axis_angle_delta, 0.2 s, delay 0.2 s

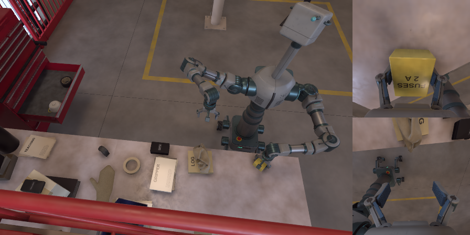R 341 -396 580, 0 0 -100, 0 -100 0, 96. L 478 2 319, 0 0 -100, -61 -79 0, 73. Base. Camera 1090 -457 1727, -53 -9 -84, -16 99 -1

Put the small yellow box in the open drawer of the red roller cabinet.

right position: 0.0 0.0 -0.1; rotation: -0.73 -0.68 0.00 0.1
left position: -0.1 -0.1 -0.1; rotation: -0.15 0.99 -0.06 0.2; gripper: 5.8
